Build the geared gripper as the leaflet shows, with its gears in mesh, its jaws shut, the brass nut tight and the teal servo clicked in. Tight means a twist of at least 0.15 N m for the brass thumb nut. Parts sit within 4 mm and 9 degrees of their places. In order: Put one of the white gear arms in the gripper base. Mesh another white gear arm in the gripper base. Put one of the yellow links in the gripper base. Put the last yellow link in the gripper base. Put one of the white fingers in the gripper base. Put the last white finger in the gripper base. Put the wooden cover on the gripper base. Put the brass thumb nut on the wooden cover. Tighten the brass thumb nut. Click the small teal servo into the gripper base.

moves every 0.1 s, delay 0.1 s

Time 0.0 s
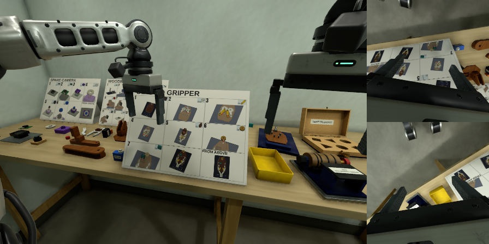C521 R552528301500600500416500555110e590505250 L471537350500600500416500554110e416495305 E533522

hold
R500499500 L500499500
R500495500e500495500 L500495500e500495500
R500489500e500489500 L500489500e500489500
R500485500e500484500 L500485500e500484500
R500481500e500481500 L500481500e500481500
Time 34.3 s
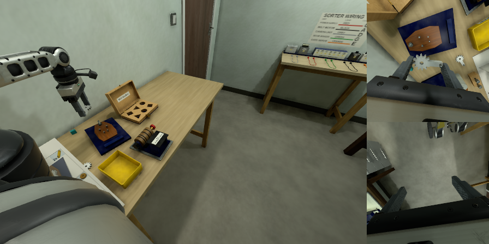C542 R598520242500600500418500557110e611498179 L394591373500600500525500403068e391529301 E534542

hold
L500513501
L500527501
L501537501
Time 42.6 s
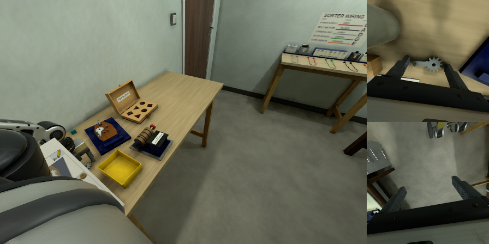C542 R598520242500600500418500557110e611498179 L396633326500600501552499585084e383526277 E534542

hold
L500500500500500500460
L500500500500500500460
L500500500500500500460
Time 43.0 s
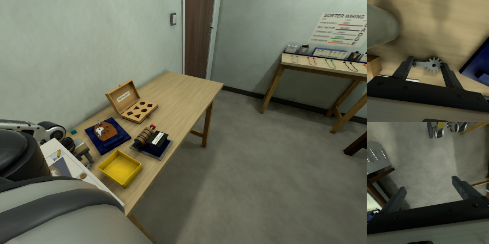C542 R598520242500600500418500557110e611498179 L396633326500600501552499585068e383526278 E534542

L500500500499500500490
L500500500499500500490
L500500500500500500490
hold
hold
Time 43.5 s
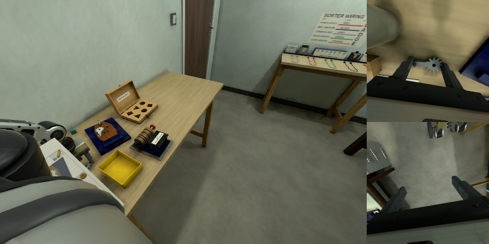C542 R598520242500600500418500557110e611498179 L396633326500600500552500585068e383526278 E534542

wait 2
L500491499
L500482499
L499472500e497494481
L500466500e497493477
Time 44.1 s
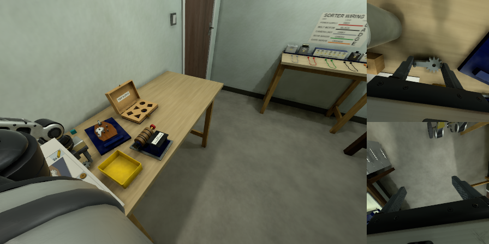C542 R598520242500600500418500557110e611498179 L396629326500600501552500585068e382525275 E534542

L500466501
L500470501
L500482501
hold
